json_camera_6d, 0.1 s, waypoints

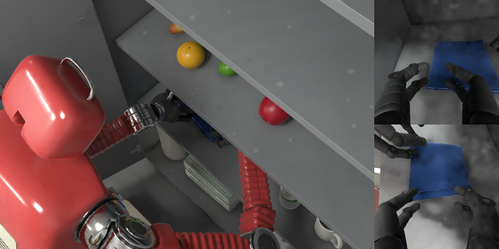R 126 5 1820, -16 -8 98, 79 -61 7, 72, tips 19 -44 147, 18 44 147, -18 45 147, -18 -45 146. L 0 -75 1864, 58 -25 78, 69 67 -30, 34, tips 18 25 147, 18 -25 147, -18 -25 147, -18 25 147. Camera 2071, -8 -46 -88
{"right": {"position": [0.126, 0.005, 1.820], "rotation": [-0.597, -0.786, -0.160, 0.787, -0.613, 0.073], "gripper": 0.072, "thumb": [0.019, -0.044, 0.147], "index": [0.018, 0.044, 0.147], "middle": [-0.018, 0.045, 0.147], "ring": [-0.018, -0.045, 0.146]}, "left": {"position": [0.000, -0.075, 1.864], "rotation": [0.443, -0.704, -0.555, 0.685, 0.665, -0.297], "gripper": 0.034, "thumb": [0.018, 0.025, 0.147], "index": [0.018, -0.025, 0.147], "middle": [-0.018, -0.025, 0.147], "ring": [-0.018, 0.025, 0.147]}}

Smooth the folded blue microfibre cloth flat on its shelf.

{"right": {"position": [0.127, 0.009, 1.825], "rotation": [-0.586, -0.788, -0.188, 0.793, -0.606, 0.067], "gripper": 0.072, "thumb": [0.019, -0.044, 0.147], "index": [0.018, 0.044, 0.147], "middle": [-0.018, 0.045, 0.147], "ring": [-0.018, -0.044, 0.147]}, "left": {"position": [0.003, -0.068, 1.872], "rotation": [0.446, -0.702, -0.555, 0.685, 0.667, -0.294], "gripper": 0.034, "thumb": [0.018, 0.025, 0.147], "index": [0.018, -0.025, 0.147], "middle": [-0.018, -0.026, 0.146], "ring": [-0.018, 0.025, 0.147]}}
